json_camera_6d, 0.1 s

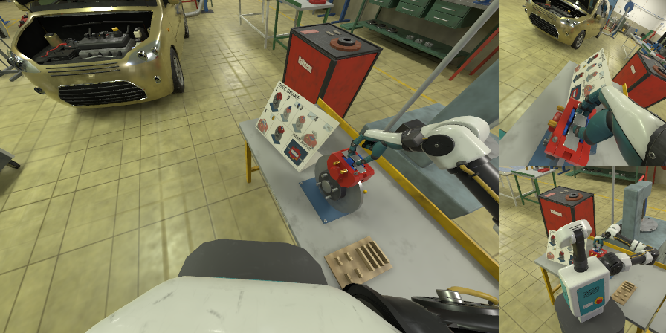R 353 -32 556, -25 60 76, -32 -79 52, 19, tips 15 26 125, 23 59 125, 6 59 125, -10 43 56, -22 41 51. Base. Camera 1478, 0 -58 -81
{"arm": {"position": [0.353, -0.032, 0.556], "rotation": [-0.913, 0.112, -0.391, -0.321, -0.790, 0.523], "gripper": 0.019, "thumb": [0.015, 0.026, 0.125], "index": [0.023, 0.059, 0.125], "middle": [0.006, 0.059, 0.125], "ring": [-0.010, 0.043, 0.056], "little": [-0.022, 0.041, 0.051]}, "base": [0.000, 0.000, 0.000]}

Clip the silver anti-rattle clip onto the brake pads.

{"arm": {"position": [0.353, -0.026, 0.562], "rotation": [-0.914, 0.110, -0.391, -0.320, -0.788, 0.526], "gripper": 0.004, "thumb": [0.017, 0.045, 0.119], "index": [0.022, 0.050, 0.122], "middle": [0.006, 0.051, 0.121], "ring": [-0.011, 0.042, 0.056], "little": [-0.021, 0.041, 0.051]}, "base": [0.000, 0.000, 0.000]}
